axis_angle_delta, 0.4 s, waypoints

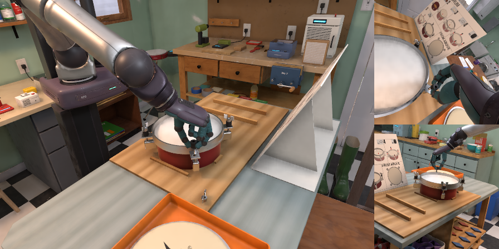R 670 32 121, 0 0 -100, 59 81 0, 9, tips 16 35 124, 24 60 125, 7 58 124, -10 43 56, -22 42 51. Base. Camera 1039 -318 469, -64 58 -50, 69 72 -5

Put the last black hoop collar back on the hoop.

position: 0.1 -0.2 -0.1; gripper: 0.0; thumb: 0.1 1.1 -0.4; index: -0.2 -0.6 -0.2; middle: -0.1 -0.4 -0.2; ring: 0.0 0.0 -0.1; little: 0.0 0.0 0.0
base: 0.0 0.0 0.0
